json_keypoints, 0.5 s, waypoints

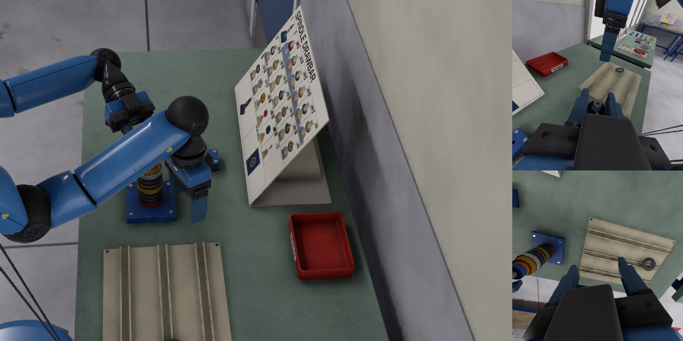R 522 -10 1052, 0 0 -100, 42 -91 0, 73. L 453 158 1040, 40 -85 -34, -90 -43 0, 33. Base. Camera 451 -1014 2175, 14 69 -71, 99 -13 6
{"right": {"points": [521.7, -9.9, 1171.6, 502.4, 32.5, 1051.6, 541.3, -52.0, 1051.6]}, "left": {"points": [405.0, 259.2, 1081.2, 429.3, 146.0, 1039.9, 477.5, 169.0, 1039.8]}, "base": [0.0, 0.0, 0.000]}

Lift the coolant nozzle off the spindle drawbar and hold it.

{"right": {"points": [518.3, -7.0, 1171.1, 498.9, 33.7, 1051.0, 538.3, -47.7, 1051.1]}, "left": {"points": [406.0, 257.9, 1080.8, 430.5, 144.7, 1039.5, 478.7, 167.7, 1039.5]}, "base": [0.0, 0.1, 0.000]}
